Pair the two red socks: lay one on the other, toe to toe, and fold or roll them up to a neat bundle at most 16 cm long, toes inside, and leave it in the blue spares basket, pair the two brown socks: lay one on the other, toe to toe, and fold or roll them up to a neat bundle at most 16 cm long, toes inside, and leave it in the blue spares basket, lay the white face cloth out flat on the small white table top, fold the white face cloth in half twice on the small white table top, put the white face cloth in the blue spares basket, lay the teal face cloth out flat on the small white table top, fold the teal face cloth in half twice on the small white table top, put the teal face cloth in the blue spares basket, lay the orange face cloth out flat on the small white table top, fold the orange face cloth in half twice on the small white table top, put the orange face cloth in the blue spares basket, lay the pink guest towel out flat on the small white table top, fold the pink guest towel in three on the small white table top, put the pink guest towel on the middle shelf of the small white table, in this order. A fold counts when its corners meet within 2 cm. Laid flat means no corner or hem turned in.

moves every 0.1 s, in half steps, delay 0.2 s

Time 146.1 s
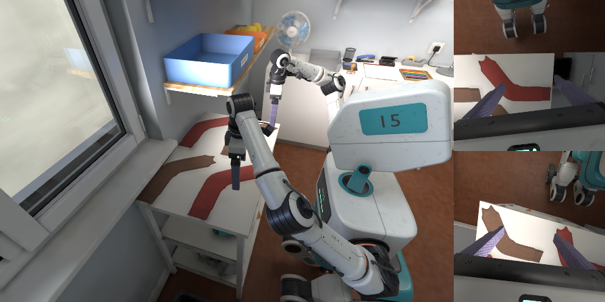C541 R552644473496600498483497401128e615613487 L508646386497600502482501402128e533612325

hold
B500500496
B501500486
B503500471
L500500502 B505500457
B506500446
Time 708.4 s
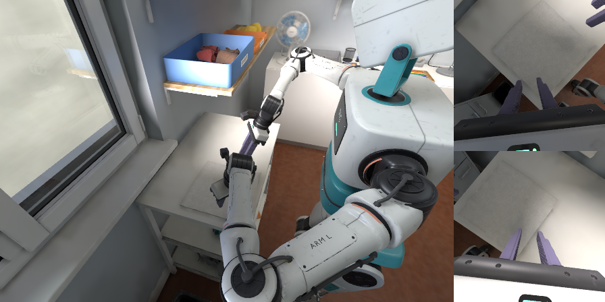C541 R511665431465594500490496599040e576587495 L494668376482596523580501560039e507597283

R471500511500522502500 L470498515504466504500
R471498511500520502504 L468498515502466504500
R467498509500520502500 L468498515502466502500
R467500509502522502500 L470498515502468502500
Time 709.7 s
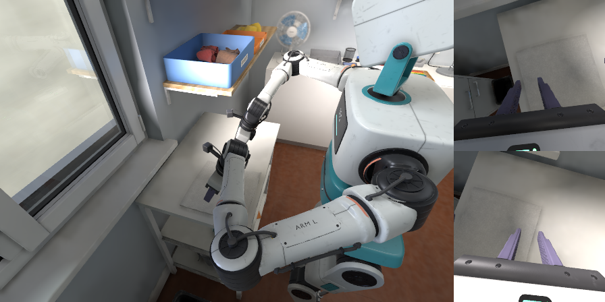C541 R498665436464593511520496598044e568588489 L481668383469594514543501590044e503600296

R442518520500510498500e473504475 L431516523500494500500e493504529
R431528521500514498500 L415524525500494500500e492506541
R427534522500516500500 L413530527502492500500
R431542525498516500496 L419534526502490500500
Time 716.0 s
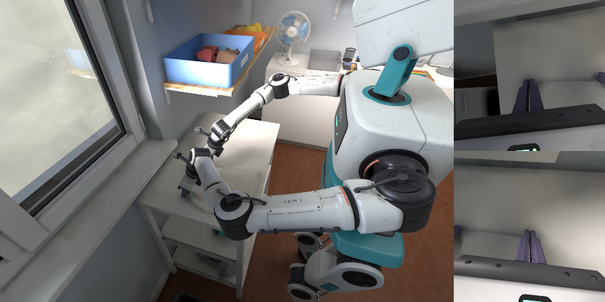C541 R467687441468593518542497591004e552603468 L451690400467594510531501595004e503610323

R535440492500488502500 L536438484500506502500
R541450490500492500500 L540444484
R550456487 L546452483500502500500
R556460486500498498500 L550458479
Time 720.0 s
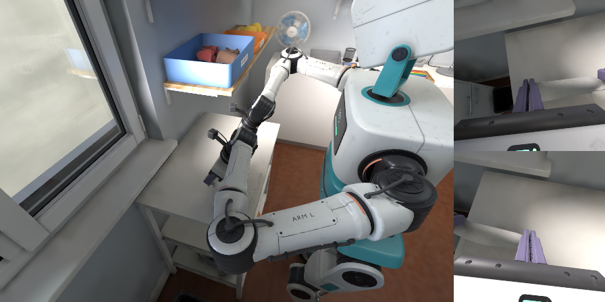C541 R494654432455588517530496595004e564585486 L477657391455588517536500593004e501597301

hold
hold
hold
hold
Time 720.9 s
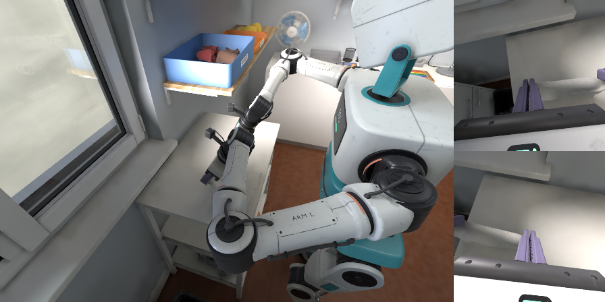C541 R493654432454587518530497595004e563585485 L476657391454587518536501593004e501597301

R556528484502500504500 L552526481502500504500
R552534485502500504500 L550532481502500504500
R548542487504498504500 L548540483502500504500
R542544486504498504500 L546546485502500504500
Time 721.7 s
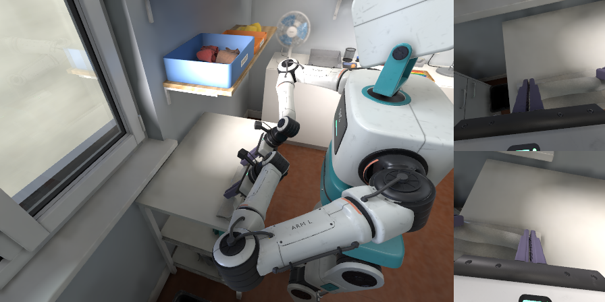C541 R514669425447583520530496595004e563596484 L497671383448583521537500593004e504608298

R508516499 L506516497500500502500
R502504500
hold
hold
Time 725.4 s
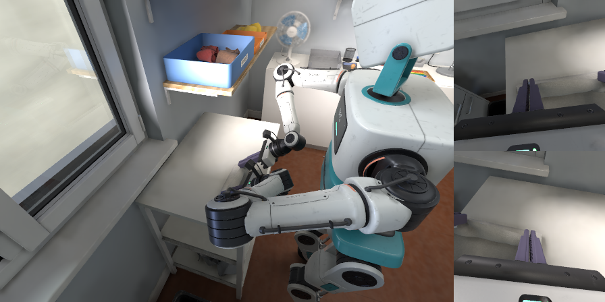C541 R512672426431568524531497595004e559598479 L492674386432568528537499593004e500594310

R515512496e484496476 L515514492e500488538
Re495498491
R502502500
hold
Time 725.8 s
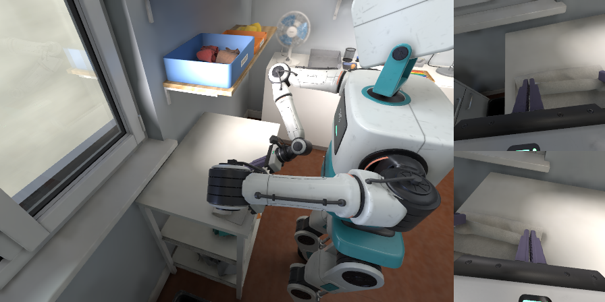C541 R516676424430567525531496595004e552594471 L497678383432567528537499593004e500587325

L500500500
hold
R500500500500500498532 L500500500498500500532
hold
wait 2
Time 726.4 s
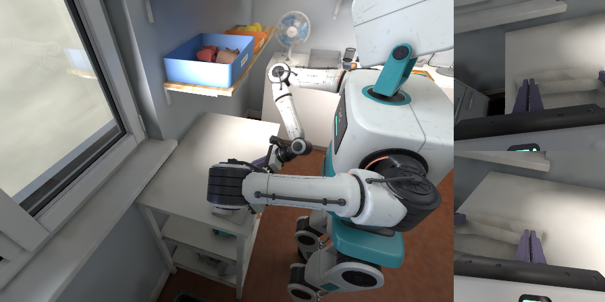C541 R516676424431568525531496595004e552594470 L497678383432568527537500593004e500587325

hold
hold
R500500500
hold
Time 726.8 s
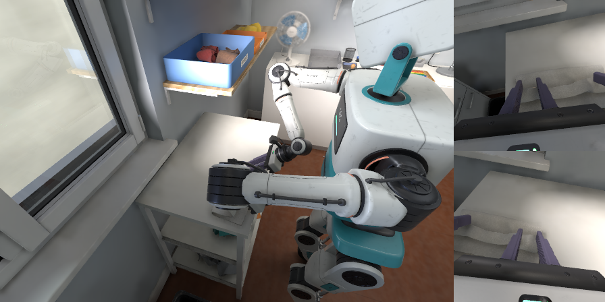C541 R517676424431568525531496595036e552594471 L497678383432568527537500593036e500587325

hold
R500486502498500496505 L500488498498500496505
R502472504497500492500 L497474494497500490500
R497462510496500483500 L491462491494500483500
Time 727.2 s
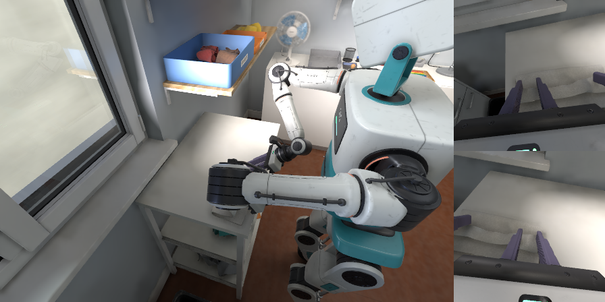C541 R517675425432569525531496595036e552593472 L497677383433569527537500593036e500586324

R493456513494500477507 L487458491490500479507e506436444
R488456515493500473500 L489460491489500475500e509446435
R488462517491500473500 L491464489491500475500e511460435
R489474513492500477500 L491472491492500479500e511468453
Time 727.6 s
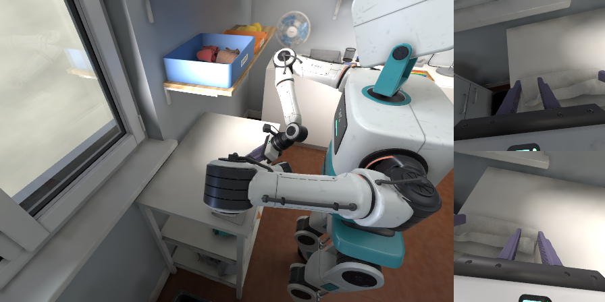C541 R515667427441578522530495595043e556583477 L495670381442578522537501593043e500576316

R491486509494500483500 L494482495494500483500
R495494506e510482505 L496492498
R498496504498500498504 L498498500498500498504
R500500500500500500500
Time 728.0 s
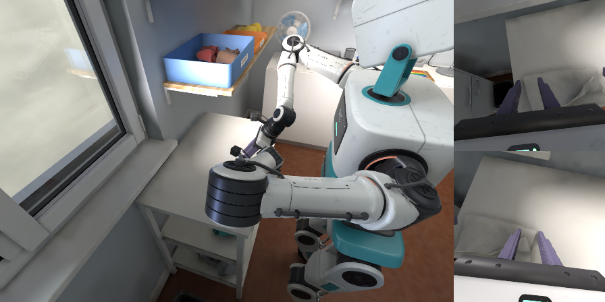C541 R513662430454587518530496595043e563573483 L493664380454587518537501593043e502568306

R500500500
L500500500
R500500500500500500504 L500500500500500500497
R500500500500500500497
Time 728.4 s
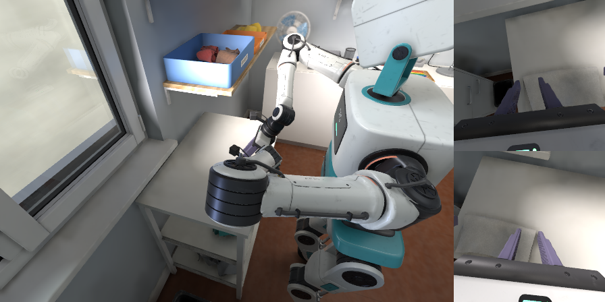C541 R513662430454587518530496595047e563571483 L493665380454587517537501593047e502568306

L500500500
hold
hold
R513512493498500496490 L511512495500500496490
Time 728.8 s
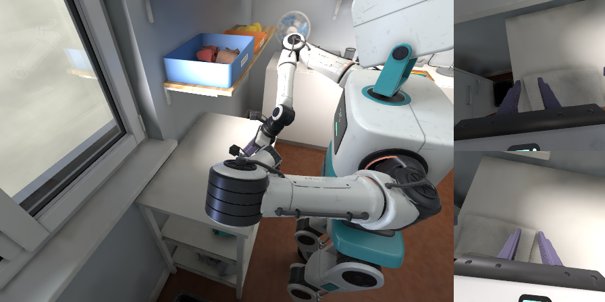C541 R513662430454587518530496595044e563571483 L493665380454587517537501593044e502568306

R528526487497500492476 L523526490499500494476
R536538482497500490500 L534536487495500489500
R540544482497500490490 L538542486495500487490
R542550484495500487500e487526491 L538548484495500487500e495526510
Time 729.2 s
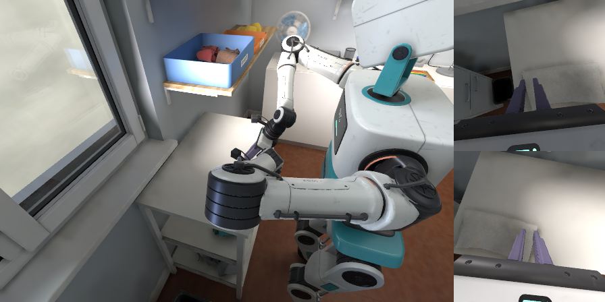C541 R516666428458589516530497595020e563573483 L497668378457589516537501593020e502569305

R542552486496500485500 L536552484495500487500e495536510
R538552486495500487500 L533556489495500487500e493544507
R534552487497500488497 L531556491495500487497e495544510
R525542491497500490500 L523544494495500491500e496544502
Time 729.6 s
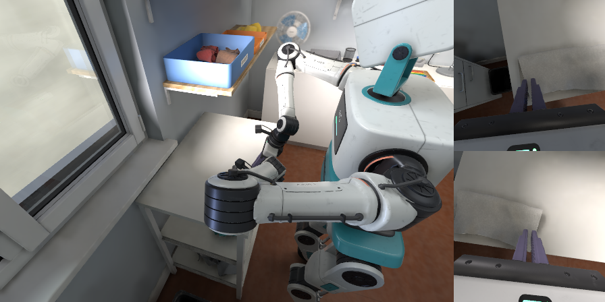C541 R525677424466593514529497596010e560579481 L505679375466593513537501593010e501576307

R517532496497500494500 L515530496497500494500e499542492
R506516499 L506516497e501526492
R502506500
R500500500
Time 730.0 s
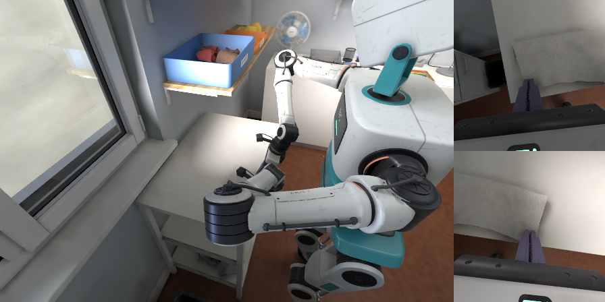C541 R530685423472595512529497596003e558585480 L509688374472595510537501593004e500585307

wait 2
R500500500
R500502500 L500502500
hold
R500502500 L502504500
R500502500
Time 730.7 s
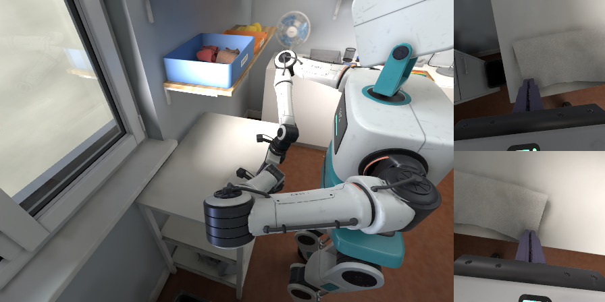C541 R530686423472595512529497596003e558586480 L509688374472595510537501593004e500586307

R500504500 L500502500
R498504504 L496502496
R495502508 L493504493
R493502509 L489504491
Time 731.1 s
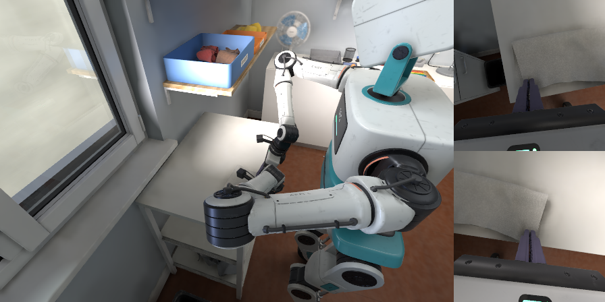C541 R530686423472595511529497596003e558586480 L509689374472595510537501593004e500587307

R493502511 L489502489
R493502511 L489502489
R493502509 L489502489
R495502510 L489502489
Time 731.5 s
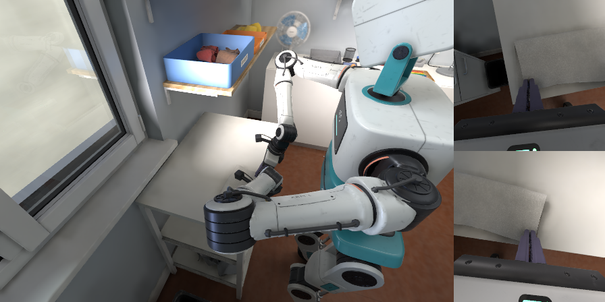C541 R529687424472595511529497596003e559586481 L508689372472595510537501593004e500587304

R495502510 L489502491
L493502493
hold
R500502502
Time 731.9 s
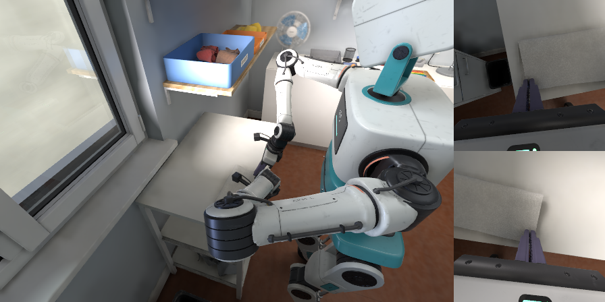C541 R527687426472595511529497596003e561586482 L505689370472595510537501593004e501586301

hold
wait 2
R498484502502500498505 L498484500500500502505
R496464502502500500515 L496466502500500502513
R492448499 L491450505
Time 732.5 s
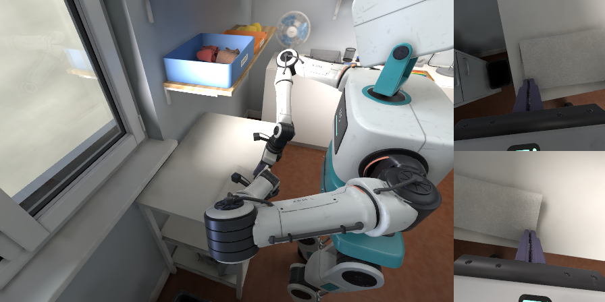C541 R527687427472595511529497596003e561586483 L505689370472595510537501593004e501586301

R484440500502500500534e506454501 L487438509502500502528e505454490
R472440501502500502500e504452496 L477438512
R460446498502500504512 L466448513502500504520
R460460496502500504500 L466462513
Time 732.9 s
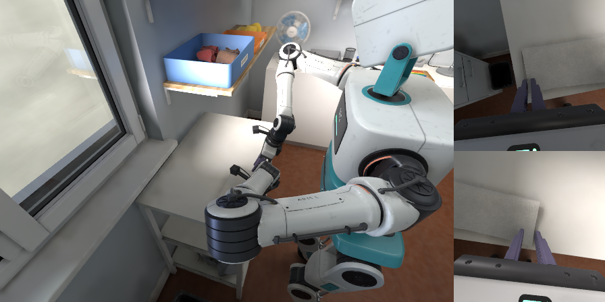C541 R525676427472595513529496596038e562578483 L503679370471595511537501593020e501579299

R466476494 L475474509500500502500
R480488496 L487488505
L496496502
hold
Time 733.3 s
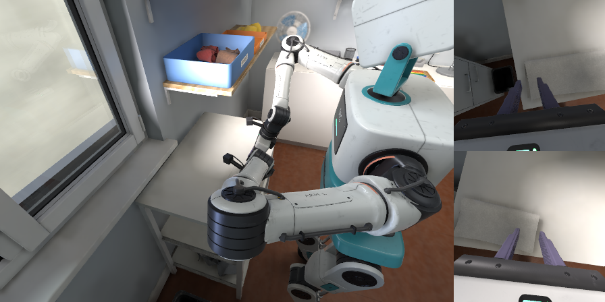C541 R518667426469594514529496596050e562572482 L497670373469594511537501593040e503573297

hold
R516510498499500494496 L485492488502506504500
R533518495496502485492 L469484475503514506500
R541524492494502481500 L454476463503518506500
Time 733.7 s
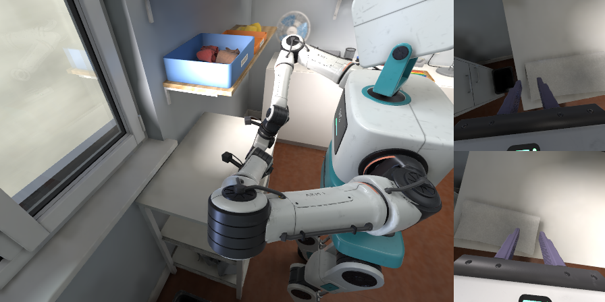C541 R517667426470594513529496596050e562572481 L496669373468594512538501593040e503573297

R547528491492502479488e500508502 L445474454503522506500e540508408
R547530489492502477500e498510500 L441478451503524506500e544522404
R544528487494500477497 L441484451503522506500e545528418
R542530486494500479500 L436486455503522506500e543520432
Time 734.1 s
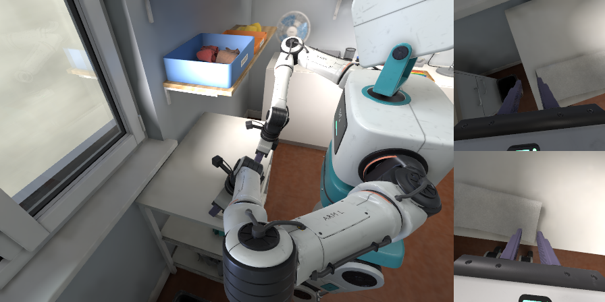C541 R526673425484598509530496595038e562574482 L485664364466592519551501586040e509573282

R541532488494500481500 L434486455504524504500
R535530490494500485500 L434490455504524504500
R527528491495500487500 L433494453504522504500
R519528496497500492500 L433498451502520504500
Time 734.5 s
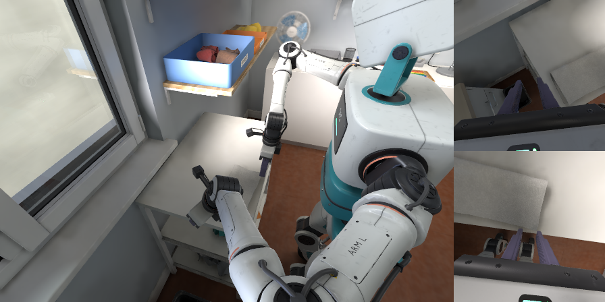C541 R535680422499600504529496596035e561578482 L471661354467590528565500576040e518577266

R510530497498500496503 L437498451502518504500
R504526498 L450500460502514502500
R502518496500500498500 L467502472502510502500
L483502486
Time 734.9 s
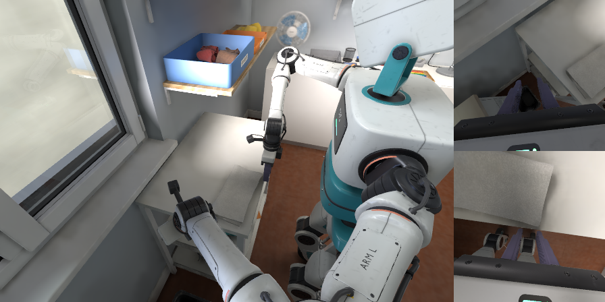C541 R538686421504600502529497596035e560583482 L458660344469589535575500566040e523579261

R500502500500500500503 L494500495
R500500500500500500496
hold
hold
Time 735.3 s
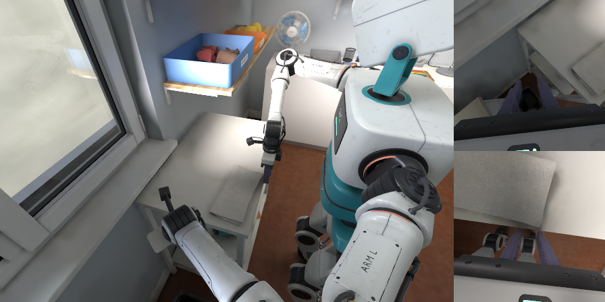C541 R539688420505600502529496596038e560585481 L454661341470588536577500563040e523580260

hold
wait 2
R498504500
R494506497
R490506499
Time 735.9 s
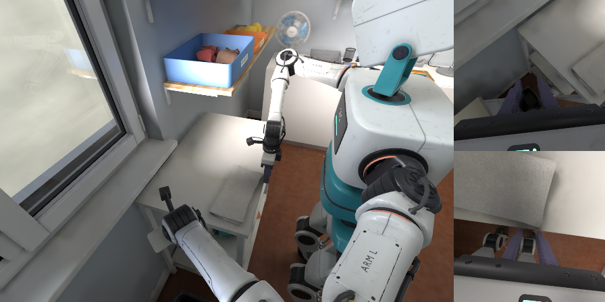C541 R538688420505600502529496596034e560585481 L454661341470588536577501564040e523580260

R486504502
R483502504
R485500504
R485500506
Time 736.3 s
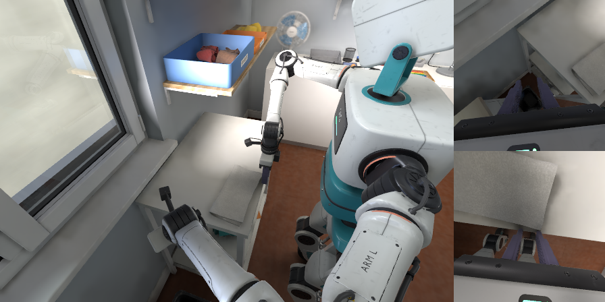C541 R536689420505600502529496596034e559586481 L454661341470588536577501564040e523580260

R483500506
R487500505
R492500503
hold
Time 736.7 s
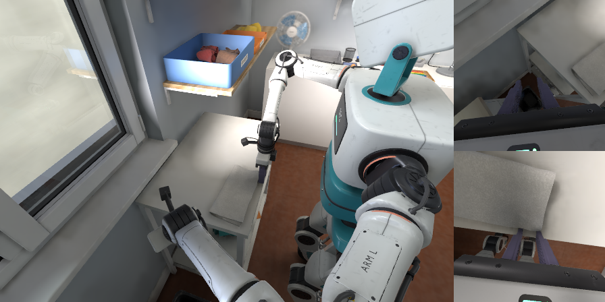C541 R533689421505600502529496596034e559586481 L454660341470588536577501564040e523580260

R498500500
hold
hold
R504480496500500504505e500480498
R507456491501500506507e502466500
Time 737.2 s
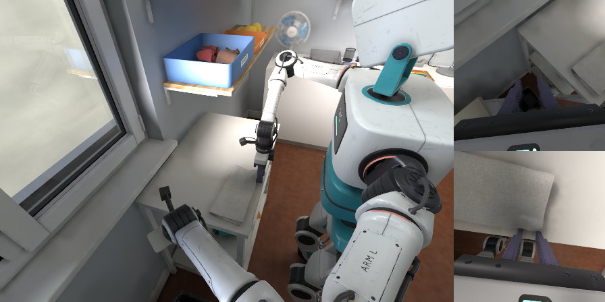C541 R532689422505600502529496596034e559586481 L454661341470588536577501564040e523580260

R490440483503500510500e499464494
R468436476505500513512e490462483 Le500494502
R451442467505500513500e479466468
R440456457505500513504e469476452
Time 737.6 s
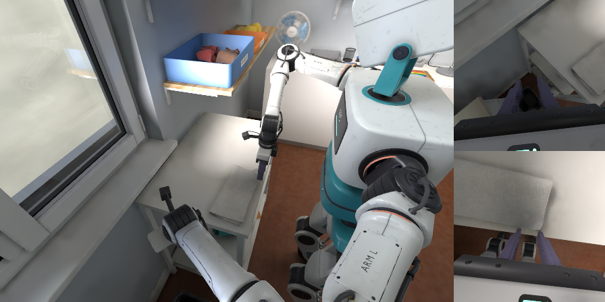C541 R531679419499600504529497596047e559580480 L454661341470588536577501564040e523580260

R437478447505500513500
R438494439503500510503
R441502435503500508500
R442502438501500508500
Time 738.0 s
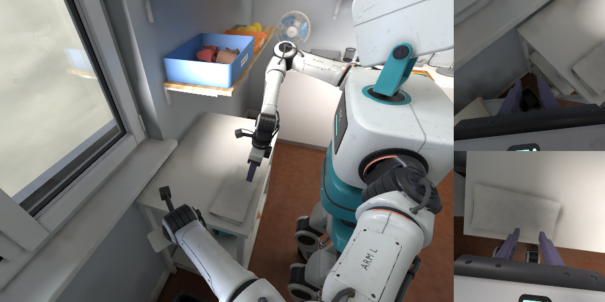C541 R518671409490599507530496595053e553575471 L454660341470588536577501564040e523579260

R453502447
R466500462
R482500480500500502500
R495500493
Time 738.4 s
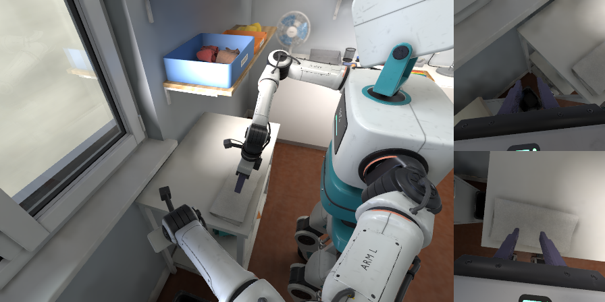C541 R507672397486599509530496595053e545578457 L454661341470588536577501564040e523579260

hold
hold
R490502485500500500503
R477506467500500500495
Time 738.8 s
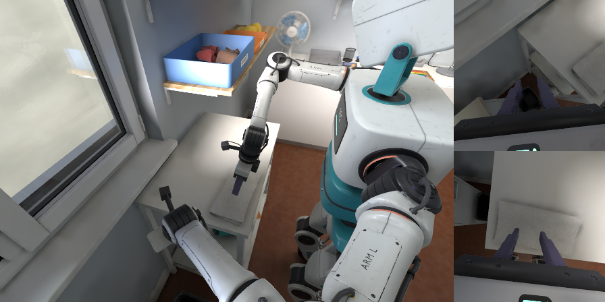C541 R505671395485599509530496595053e544579454 L454660341470588536577501564040e523579260

R469514452
R466524446
R469538448498500498500
R477548455498500498500
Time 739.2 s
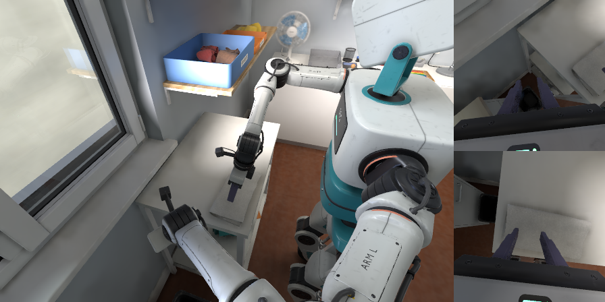C541 R500674387486599509530496595056e542581448 L454661341470588536577501564040e523579260

R487548470498500498500
R494538483
R497520494
R500508498
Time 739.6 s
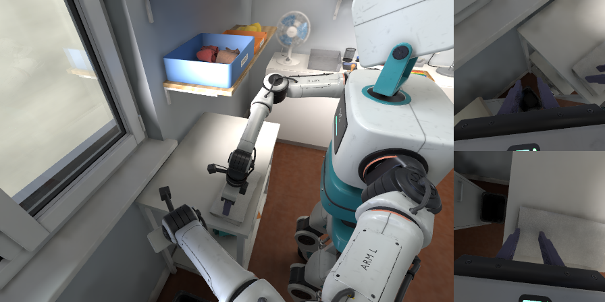C541 R495683379488599508530496595048e540590436 L454661341470588536577501564040e523579260

hold
hold
hold
hold
R500502500
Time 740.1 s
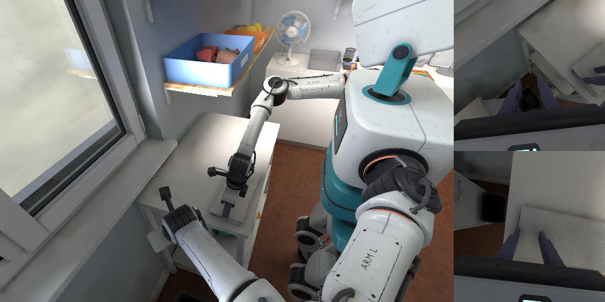C541 R495685378488599508530496595048e540592435 L454661341470588536577501564040e523579260

R500510502
R500514502
R500512500
R500510500
R500508500
